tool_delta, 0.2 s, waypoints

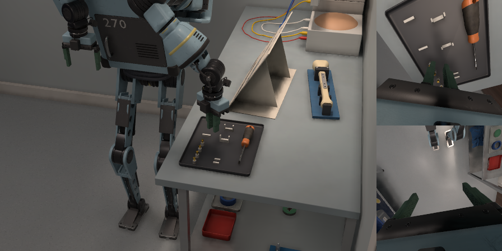R -408 857 1710, 0 100 0, 96 0 -29, 110. L 62 979 1462, 1 100 1, 64 0 -77, 20. Base. Camera 1060, -1 55 83, 100 2 0

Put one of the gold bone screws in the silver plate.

R500500500 L474480504501500484500 B500500500
